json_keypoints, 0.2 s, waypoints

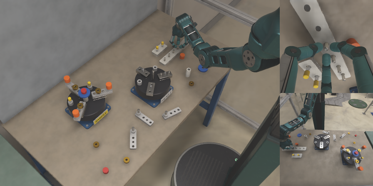R 503 -381 48, 0 0 -100, -38 92 0, 17, tips 0 -17 152, 15 9 152, -15 8 152. Camera 120 824 1221, 28 -53 -80, -88 -48 1
{"arm": {"points": [503.2, -381.1, 167.6, 510.5, -398.7, 47.7, 496.3, -364.2, 47.5], "thumb": [0.0, -16.9, 152.2], "index": [14.8, 8.6, 152.1], "middle": [-14.5, 8.4, 152.1]}}

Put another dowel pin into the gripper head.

{"arm": {"points": [502.2, -381.2, 158.4, 509.6, -399.0, 38.5, 495.3, -364.2, 38.3], "thumb": [0.0, -16.8, 152.4], "index": [14.6, 8.5, 152.3], "middle": [-14.9, 8.4, 152.3]}}
